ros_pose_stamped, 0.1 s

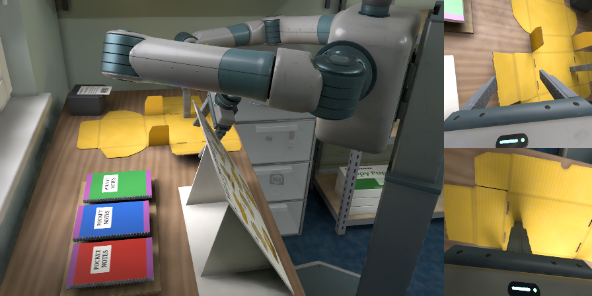R 655 -187 795, 1 0 -100, -62 78 -1, 0. L 477 35 849, 50 -7 -87, 57 -73 39, 113. Base. Camera -84 1063 1492, 37 -78 -50, -90 -44 3
right_pose: {position: {x: 0.6550, y: -0.1872, z: 0.7949}, orientation: {x: -0.328, y: 0.945, z: -0.002, w: 0.002}}
right_gripper: {position: 0.0000}
left_pose: {position: {x: 0.4771, y: 0.0348, z: 0.8491}, orientation: {x: 0.901, y: 0.347, z: 0.226, w: 0.127}}
left_gripper: {position: 0.1127}
base: {forward: 0.0000, left: 0.0000, turn_left: 0.000}

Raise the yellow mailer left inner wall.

right_pose: {position: {x: 0.6537, y: -0.1874, z: 0.7838}, orientation: {x: -0.328, y: 0.945, z: -0.001, w: 0.001}}
right_gripper: {position: 0.0001}
left_pose: {position: {x: 0.4910, y: 0.0229, z: 0.8718}, orientation: {x: 0.920, y: 0.334, z: 0.150, w: 0.140}}
left_gripper: {position: 0.0824}
base: {forward: 0.0000, left: -0.0001, turn_left: 0.000}
